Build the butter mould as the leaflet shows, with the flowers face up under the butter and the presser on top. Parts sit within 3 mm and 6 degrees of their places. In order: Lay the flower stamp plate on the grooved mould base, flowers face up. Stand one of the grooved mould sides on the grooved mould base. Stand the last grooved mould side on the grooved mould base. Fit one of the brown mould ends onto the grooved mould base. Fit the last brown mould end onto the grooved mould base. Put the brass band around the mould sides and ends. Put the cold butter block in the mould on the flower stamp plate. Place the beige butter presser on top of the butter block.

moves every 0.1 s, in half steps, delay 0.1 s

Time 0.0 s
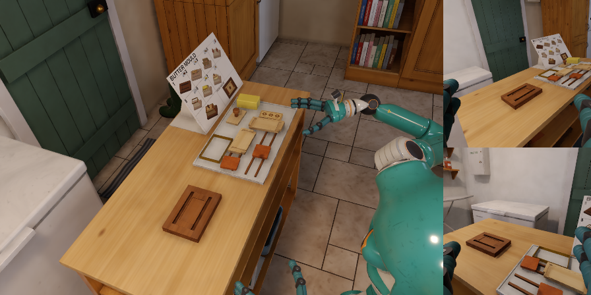C544 R558691481401507489489493599126t500425646i512574647m488574647e680715461 L516689338451507587586521546126t500575645i512426647m488426647e575743251

hold
R502492500e492514499 L502490500e503484490
R502476500500500502500e480530503 L502472500500500502500e508456476
R502458500500500504500e472528506 L504454500500500504500e514432471
R502448500e469516512 L504446500e516422473
R502448500e471504516 L502448500e518422477
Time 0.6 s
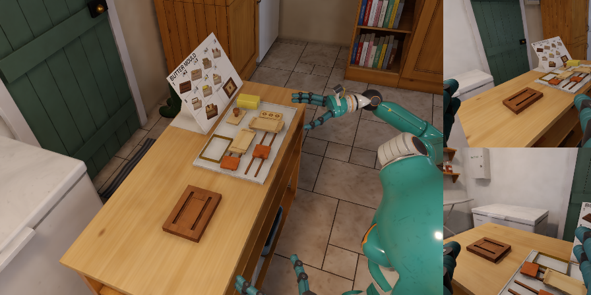C544 R558684481401505489489493599126t500425646i512574647m488574647e676720462 L517680338451506587585523546126t500575645i512426647m488426647e576734247

R500458500e475498514 L498458500e523428482
R496476500500500498500e477498508 L496478500500500498500e533442488
R494496500500500496500e480506505 L494504500500500496500e529466490
R496504500500500496500e488506503 L496512500e513488491
Re498502502 Le500500496
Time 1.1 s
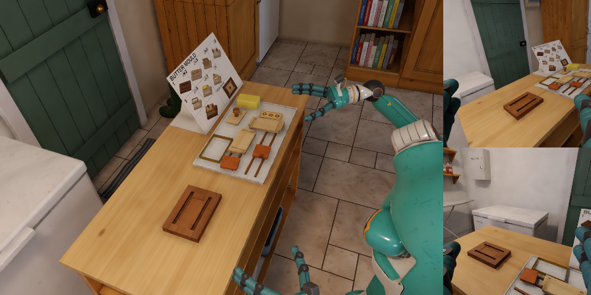C544 R558677481401506489489493599126t500425646i512574647m488574647e669721465 L516674338451507587586522546126t500575645i512426647m488426647e583716243

hold
hold
hold
B502499495
B506497487
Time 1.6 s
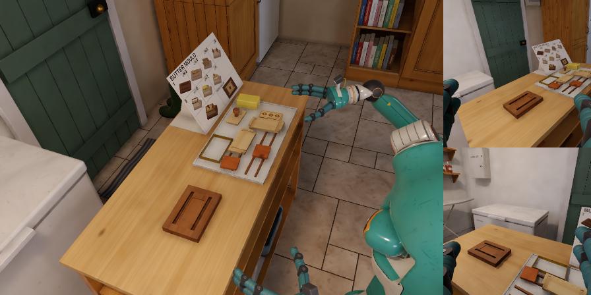C544 R558677481401507489489493599126t500425646i512574647m488574647e669721465 L516674338451507587586522546126t500575645i512426647m488426647e583716242

L498500500 B510494476
B514492466
B519490456
B522488448
B525485441
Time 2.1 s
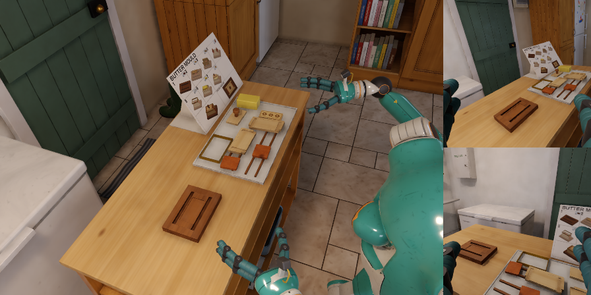C544 R568677494400507504504493600126t500425646i512574647m488574647e675721463 L506674360464507593592522533126t500575645i512426647m488426647e557717255

B527484435
B529482429
B531481425
B532480422
B533480421
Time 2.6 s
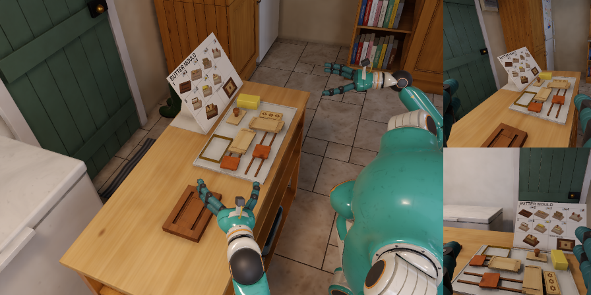C544 R588677515404507528527493596126t500425646i512574647m488574647e684721459 L495674399488507599597522510126t500575645i512426647m488426647e525717281

B532481422
B531481424
B530481426
B529483430
B527485436
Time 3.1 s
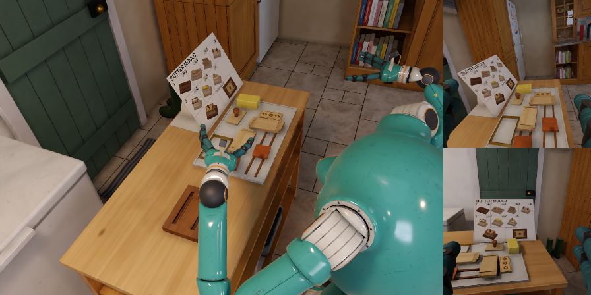C544 R618677531416507555554493584126t500425646i512574647m488574647e694721450 L496674448517507598596522481126t500575645i512426647m488426647e489716327

B524486443
B520488451
B516490460
B513493469
B509495479
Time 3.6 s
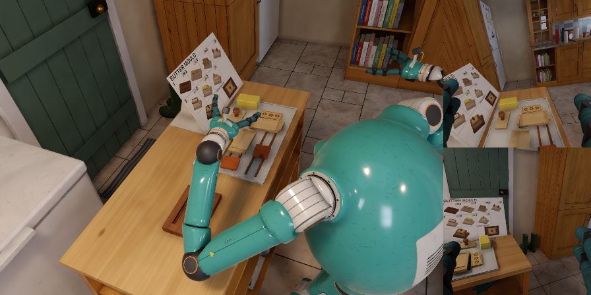C544 R640677537428507570569493572126t500425646i512574647m488574647e699721442 L504674479536507593591522463126t500575645i512426647m488426647e473716364

B504498490
hold
hold
hold
hold
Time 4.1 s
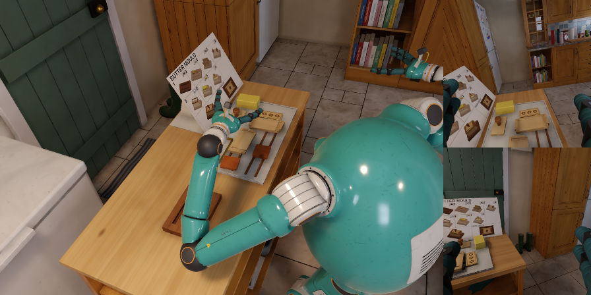C544 R643677537430507571571493570126t500425646i512574647m488574647e700721440 L506674482538507592590522461126t500575645i512426647m488426647e471716371

hold
hold
R500500502 L504502506498500500500t500499500i500501500m500501500
R503502518492502493500 L517520537490498503500t500495500i500505500m500505500
R507506537485504489500 L533538572480498505500i500505500m500505500
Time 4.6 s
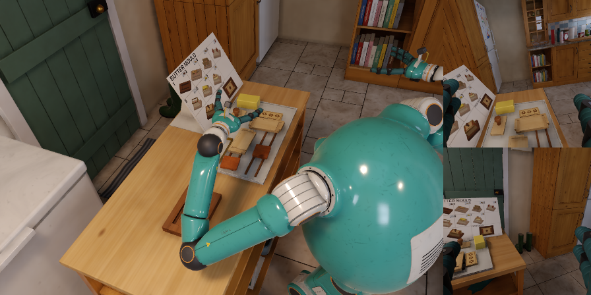C544 R644677539431510572571493570126t500425646i512574647m488574647e701719442 L507676486538510592590521461126t500573646i512428647m488428647e470716375

R509510545481504487500 L540546587476496506500t500495500i500505500m500505500
R509510545481504487500 L542548589474496506500t500496500i500504500m500504500
R507510541483504487500 L540552585474496506500t500498501i500502501m500502501
R507512541483506487500 L536558581476496506500t500490503i500508502m500508502
R507514543483506487500 L536562581477496506500t500499500i500501500m500501500e530500588
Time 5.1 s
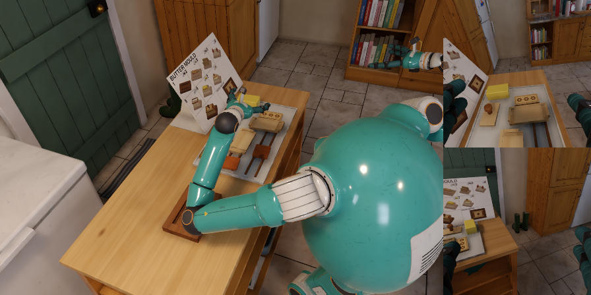C544 R646680551436530571573496568126t500425646i512574647m488574647e710704454 L518691509534533588590517459114t500566647i512435648m488435648e472713402

R507516543483504487500 L536562581477496506500t500493501i500506501m500506501e536498587
R509518541483504487500 L538562581476496506500t500504498i500497499m500497499
R509518541483506487500 L539562579476496506500t500498500i500502500m500502500
R507518541483504489500 L539562577478498504500t500504499i500496499m500496499
R507518541483504489500 L537564577478498504500t500503499i500497499m500497499
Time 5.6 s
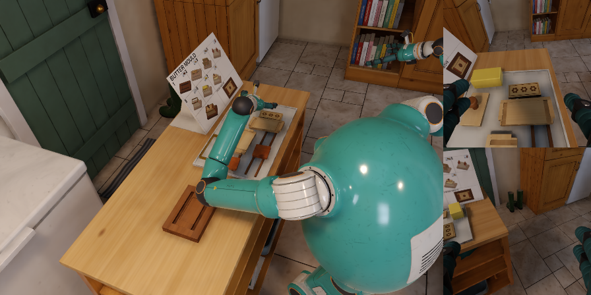C544 R648686562444549566576499565126t500425646i512574647m488574647e713692465 L529709531530554579590512458109t500563647i512437648m488437648e483710425

R507520541483504487500 L535566577477496506500
R505522540485504487500 L533568572479496507500
R505524538485504489500 L531570570482496505500
R506524534487504489500 L529570568482496505500e570484561
R506522534487504489500 L529570566482498505500e578478560
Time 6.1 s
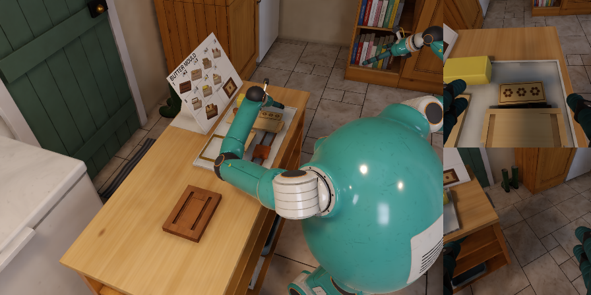C544 R650692572451563560578500563126t500425646i512574647m488574647e712683475 L537726550525568569591509459115t500566646i512434647m488434647e495705440

R506522532487504489500 L530566562484498503500
R505514520 L517540539490498501500
R502504506498502498500 L507516513
hold
hold
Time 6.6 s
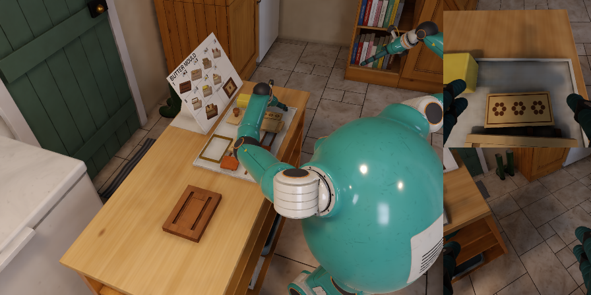C544 R651696578457570556579500561126t500425646i512574647m488574647e710677482 L542738560522576561591507459115t500567646i512434647m488434647e511700452

hold
hold
L498522496502500502500
R500500500 L496542494
L496546496
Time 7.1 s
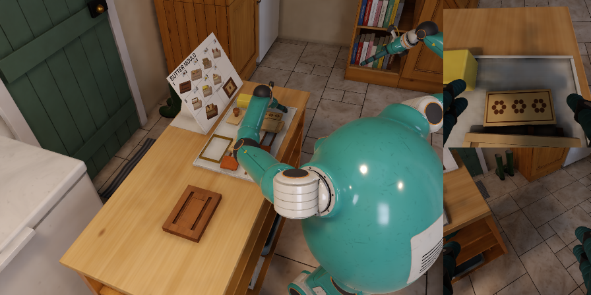C544 R651696577457570556579500561126t500425646i512574647m488574647e710677482 L541743559522575562591508459115t500567646i512434647m488434647e511702450

L498538498
L500532498
L500522500t500495500i500504500m500504500
L500512500t500487500i500511500m500511500
L498510500i500511500m500511500
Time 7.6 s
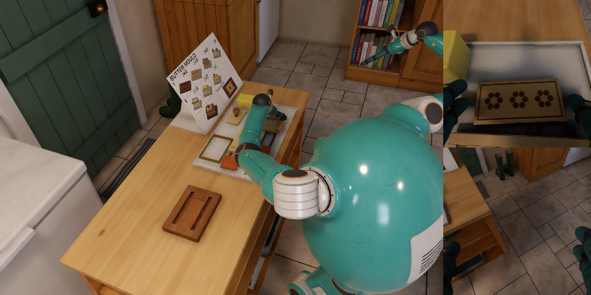C544 R651695577457570556579500561126t500425646i512574647m488574647e710677482 L541749559522575562591507459112t500566645i512437647m488437647e512704450

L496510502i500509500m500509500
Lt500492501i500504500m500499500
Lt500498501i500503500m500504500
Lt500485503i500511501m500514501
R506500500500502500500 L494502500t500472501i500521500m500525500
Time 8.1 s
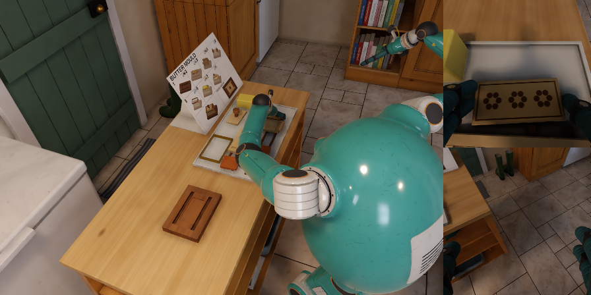C544 R651696577457570556579500561126t500425646i512574647m488574647e710677482 L542749559523575562591507459095t500560646i512450647m488445647e512704450

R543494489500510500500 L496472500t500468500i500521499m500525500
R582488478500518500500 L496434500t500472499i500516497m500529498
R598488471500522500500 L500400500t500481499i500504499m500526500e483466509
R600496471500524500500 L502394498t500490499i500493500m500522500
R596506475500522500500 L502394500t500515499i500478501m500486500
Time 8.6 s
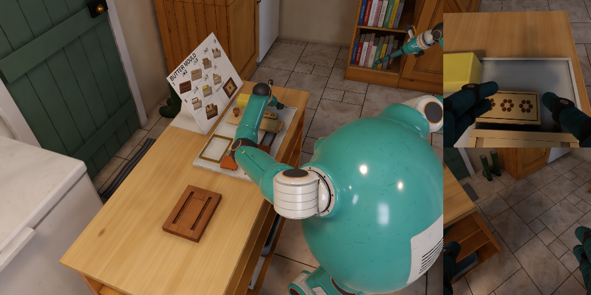C544 R669694573465570562587500550126t500425646i512574647m488574647e713680473 L541734559522575562591508459052t500536646i512470646m488465646e509700450

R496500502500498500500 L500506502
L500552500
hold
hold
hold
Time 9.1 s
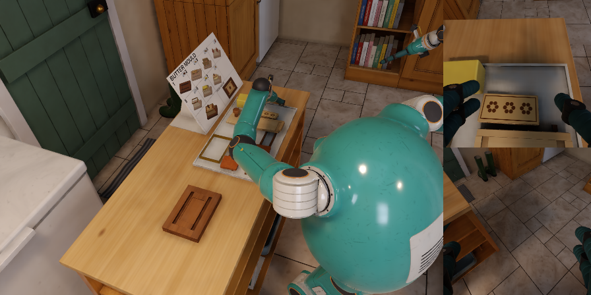C544 R671694572466570562588500548126t500425646i512574647m488574647e714681470 L541731559522575562591508459086t500552645i512449646m488449647e508698451

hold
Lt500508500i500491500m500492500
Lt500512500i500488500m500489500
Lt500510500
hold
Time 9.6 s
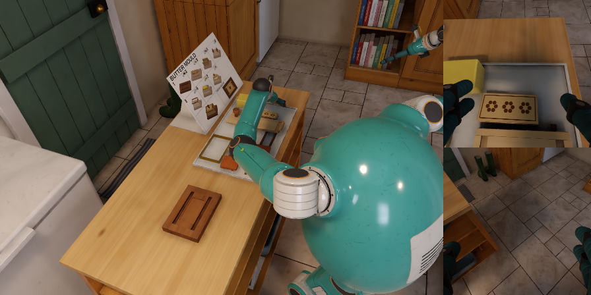C544 R671694572466570562588500548126t500425646i512574647m488574647e714681470 L541731559522575562591508459104t500561646i512440647m488441647e508698451

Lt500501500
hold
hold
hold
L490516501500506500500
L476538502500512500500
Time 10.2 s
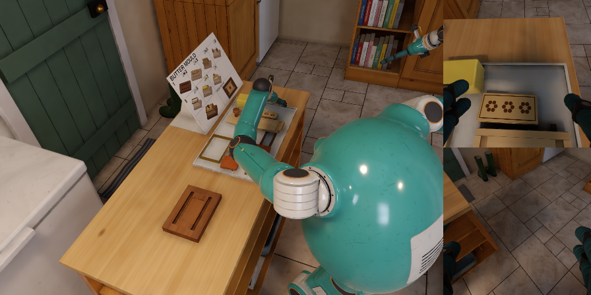C544 R671694572466570562588500548126t500425646i512574647m488574647e714681470 L541732559522575562590508458109t500564646i512438646m488438647e508698451

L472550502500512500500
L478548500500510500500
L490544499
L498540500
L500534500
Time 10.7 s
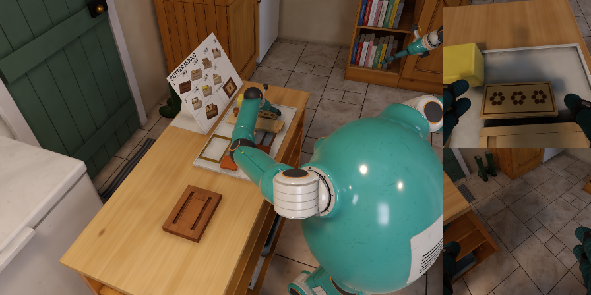C544 R671694572466570562588500548126t500425646i512574647m488574647e714681470 L536743559527575560587508451109t500564646i512438646m488438647e508700450

L498528500
L500518500
hold
L500504500
L500504500t500494500i500506500m500506500
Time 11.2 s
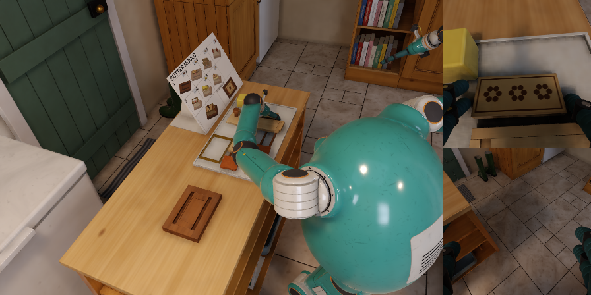C544 R671694572466570563588500548126t500425646i512574647m488574647e714681470 L536749559527575560587508451108t500563646i512438646m488438647e510702450

L500504500500500500500i500511500m500510500
Li500505500m500505500
Li500505500m500501500
Lt500492502i500505501m500506501
Lt500479502i500515501m500517501
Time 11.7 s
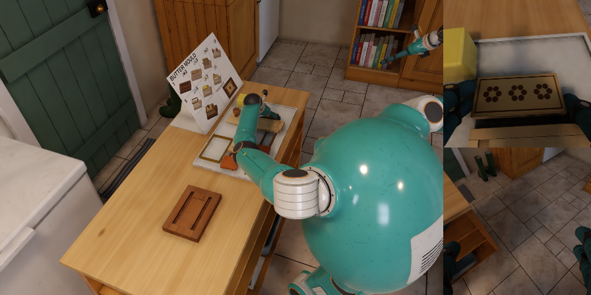C544 R671694572466570562588500548126t500425646i512574647m488574647e714681470 L536749559528575560587507451098t500560645i512446646m488444646e510702450

Lt500467500i500523500m500526500
Lt500469499m500527500
Lt500470497i500514498m500530498
Lt500479498i500503499m500527499
Lt500487499i500494500m500523500
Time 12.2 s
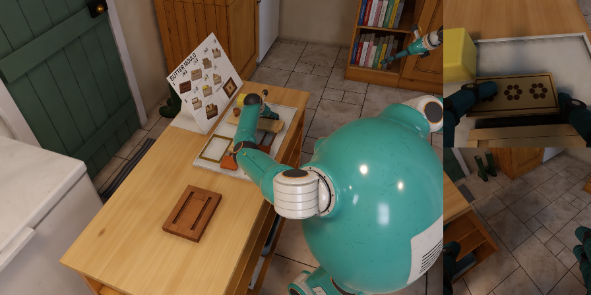C544 R671694572466570562588500548126t500425646i512574647m488574647e714681470 L536749559528575560587507451080t500552646i512470646m488440646e510702450

Lt500492500i500489501m500520501
L498502500t500494500i500488501m500518501
Lt500497500i500490500m500515501
Lt500498500i500493500m500514501
Li500495500m500512501
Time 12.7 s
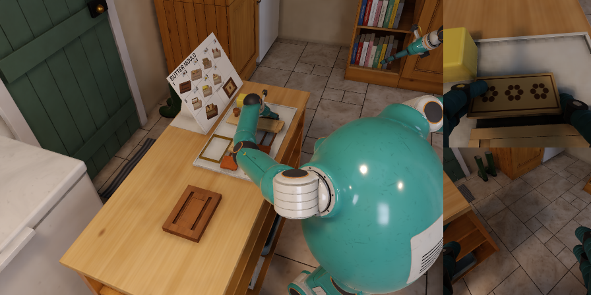C544 R671694572466570562588500548126t500425646i512574647m488574647e714681470 L536749559528575560587507451090t500556645i512456647m488442646e510702450

Lt500497501i500496500
Lt500497501
Lm500510501
hold
R514502495500504500500 L500492498t500494501i500501500m500511501
R558508480500514500500 L499462492500498502500t500493501i500502500m500513501e482502493
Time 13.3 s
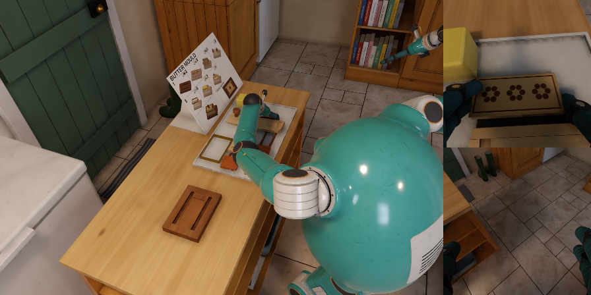C544 R672694572466570563588500548126t500425646i512574647m488574647e714681470 L536749559528575560587507451093t500558645i512453647m488443646e510702450

R582512472500520500500 L493432483502492500500t500491501i500503500m500514501e467500486
R556508480500514500500 L484420469502486500500m500512501e452498477
L475418458502480500500t500492501i500501500e446498470
R500502500 L469422452502476500500t500493501m500511501e448502468
L470420446504474500500t500494500i500499500
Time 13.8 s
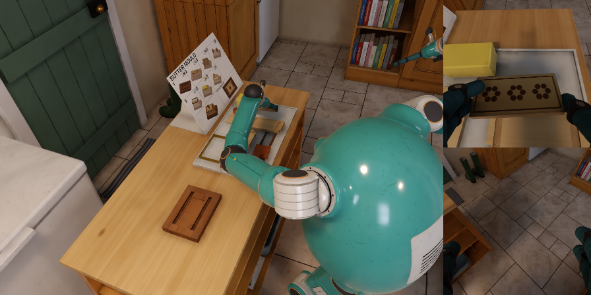C544 R684695568473570566592500538126t500425646i512574647m488574647e715684462 L531730551519574564592508462091t500558645i512455647m488444646e500702445

L470422442504472500500t500495500i500498500m500510501
L468424442504470500500
L464430441502470500500i500498500m500509501
R500500502 L468442446502474500500t500495501
L482470469502486500500t500494501
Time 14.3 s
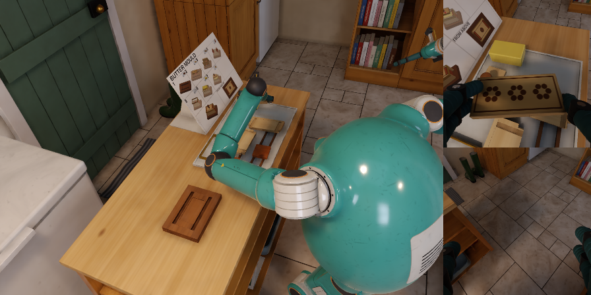C544 R684695568473570566592500538126t500425646i512574647m488574647e715684462 L522710535501572570599510489093t500558645i512453647m488444646e488701437

L497492492t500493501i500501500m500510501
L500500500498498500500t500492501m500511501
Lt500491501i500502500
hold
Lt500492501 B500501502
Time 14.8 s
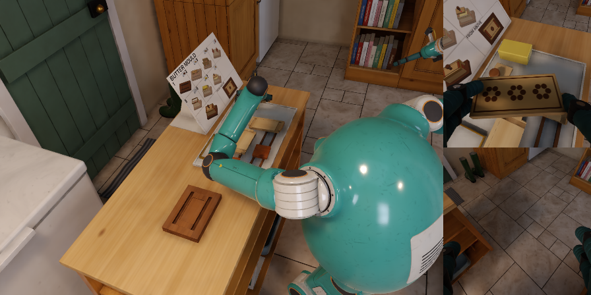C544 R684695568473570566592500538126t500425646i512574647m488574647e715684463 L520707533497572570599510494092t500558645i512454647m488444646e486700436

B498505512
Lt500493501 B495513529
B492520545
Lt500494500i500499500m500511500 B490525557
Lm500510500 B489528563
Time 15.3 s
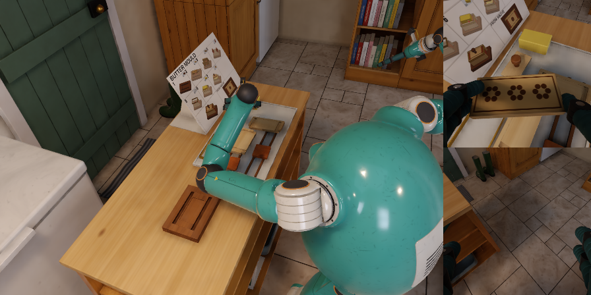C544 R664696571466570563588500548126t500425646i512574647m488574647e708684468 L505707519490572569599510504092t500558645i512455647m488444646e481700423

B489527563
Lt500494501i500499500m500509501 B490524556
Lt500495501i500498500 B492520545
Lm500508501 B495513529
B498505512
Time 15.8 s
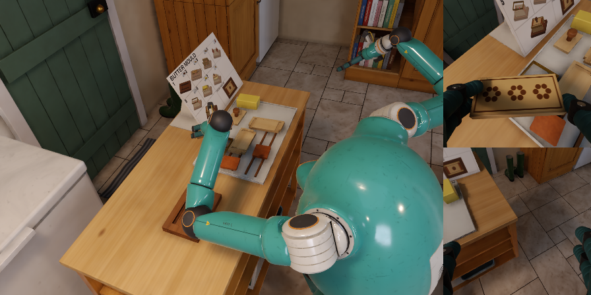C544 R622695569454570554576499565126t500425646i512574647m488574647e686684478 L477707486477572566597510524093t500559645i512453647m488444646e474700386

Lt500493501i500501500m500510501
Lt500492501i500502500m500511501
hold
hold
hold
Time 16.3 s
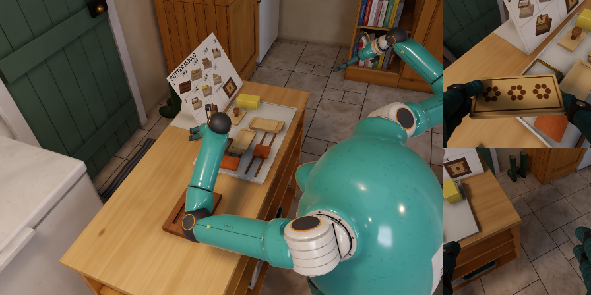C544 R621695570454570554576500565126t500425646i512574647m488574647e684684479 L477707485476572565596510525092t500558645i512454647m488444646e474700382

hold
hold
R455510485502492500500t500508500i500492500m500492500 L489514455502480500500t500493501m500510501
R410520468504484500500t500512500i500488500m500488500 L478530410504462502500
R392524462506482500500t500511500i500489500m500489500 L475540398506456502500t500494501i500499500
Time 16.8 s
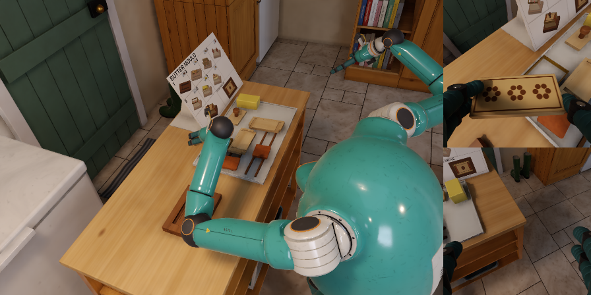C544 R611698566451570552572499570116t500433646i512566647m488566647e682685481 L474711475466571562592510538092t500558645i512454647m488444646e473704376

R392526464506482500500t500508499i500490499m500490499 L477544400506456502500e481514427
R396536467504480500500t500507500i500489500m500489500 L479552404506456502500e465478423
R400542469504482500500t500506500i500489500m500489500 L476554408504456502500e465462431
R402546469504482500500t500506500i500495500m500495500 L476560408504458502500e474466442
R402546467504482500500t500507500i500496500m500496500 L476560410504460502500t500493501i500501500m500511501e480472448
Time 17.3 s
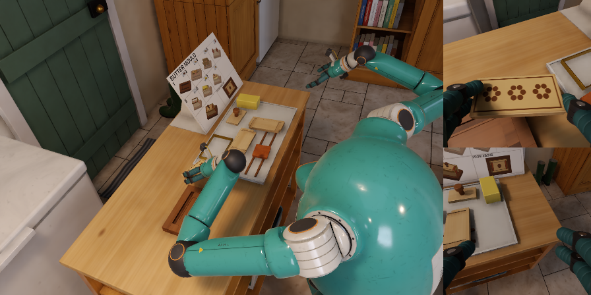C544 R585707558443567547560495580091t500443646i512551647m488551647e678686487 L468723451444567549571509570092t500558645i512454647m488444646e467702360

R402548467504482500500t500499500 L480564416504464500500e485474459
R402548467504482502500t500509501i500489500m500489500 L483564429504468500500e488474471
R406548467504482502500t500503500i500499500m500499500 L487562451502476500500e493480487
R406552469504482500500t500505500i500497500m500497500 L492558469500486500500e496488498
R410556474504484500500t500500499i500504500m500504500 L495534486500494500500e498494500
